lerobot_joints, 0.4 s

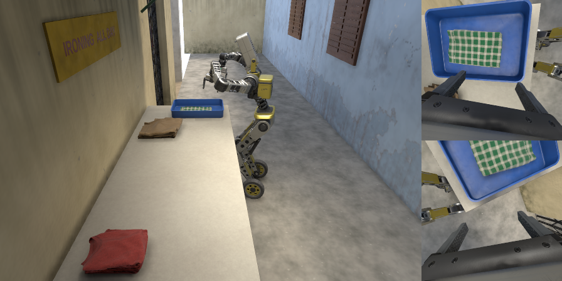R joints 117 47 -89 120 -72 86 -20, 373 -120 237, 19 17 -97, 98 6 20, 109. L joints 114 59 -83 125 -73 93 -19, 360 187 239, 21 -12 -97, -98 -6 -20, 110. Torso joints 337. Base. Camera -246 2398 923, 24 -86 -45, -96 -26 -1
{"right_j1.pos": 116.6, "right_j2.pos": 46.6, "right_j3.pos": -88.9, "right_j4.pos": 120.0, "right_j5.pos": -72.0, "right_j6.pos": 86.1, "right_j7.pos": -19.5, "right_grip.pos": 100, "left_j1.pos": 113.6, "left_j2.pos": 58.9, "left_j3.pos": -83.3, "left_j4.pos": 124.9, "left_j5.pos": -72.8, "left_j6.pos": 93.5, "left_j7.pos": -18.6, "left_grip.pos": 100, "t1.pos": 337.2, "forward.pos": 0.0, "left.pos": 0.0, "turn_left.pos": 0.0}

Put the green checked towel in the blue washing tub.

{"right_j1.pos": 117.3, "right_j2.pos": 48.3, "right_j3.pos": -88.6, "right_j4.pos": 120.6, "right_j5.pos": -71.7, "right_j6.pos": 87.7, "right_j7.pos": -20.0, "right_grip.pos": 100, "left_j1.pos": 114.1, "left_j2.pos": 59.1, "left_j3.pos": -82.6, "left_j4.pos": 126.2, "left_j5.pos": -72.0, "left_j6.pos": 93.7, "left_j7.pos": -17.7, "left_grip.pos": 100, "t1.pos": 337.2, "forward.pos": 0.0, "left.pos": 0.0, "turn_left.pos": 0.0}
